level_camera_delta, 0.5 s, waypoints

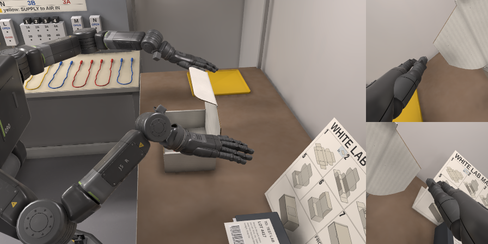R 74 583 657, 27 96 5, 95 -28 13, 30, tips 56 104 75, 27 143 97, 4 154 102, -17 143 100, -40 122 85. L 29 584 1172, 27 96 -2, -96 27 1, 29, tips 55 -104 74, 27 -143 97, 4 -153 102, -17 -145 98, -40 -123 85. Base. Camera 720, -1 56 83, 100 1 0

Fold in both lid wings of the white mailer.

R500500500500500500501t500500500i500500500m500499500r500503496l500500500 L510500500500499500499t500500500i499501500m499501501r500501500l500500500 B500500500
